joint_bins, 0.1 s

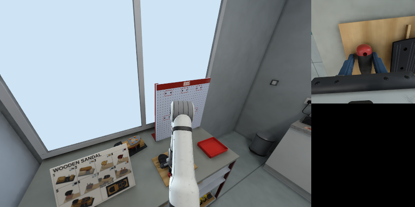R joints 31 44 129 -2 6 -121, 391 -201 25, 0 -1 -100, 100 4 0, 43. Torso joints 560. Base. Camera 7 112 843, 82 -38 -43, -42 -91 0

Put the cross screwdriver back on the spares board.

128 128 128 128 128 128 106 128 128 128 128
